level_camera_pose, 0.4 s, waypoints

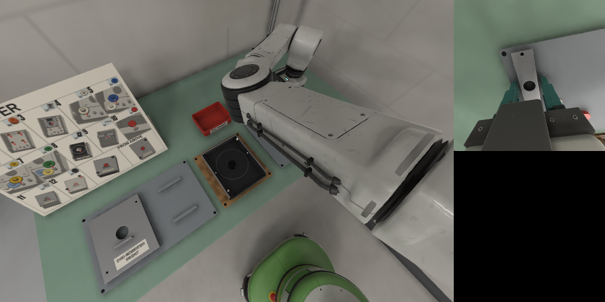R 239 526 508, 0 100 0, 56 0 -83, 47. Base. Head -34 64. Camera 542, 0 90 44, 100 0 0
R560632377500600500556500417047 B500500500 E500500

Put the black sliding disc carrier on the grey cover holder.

R560628377500600500556500417047
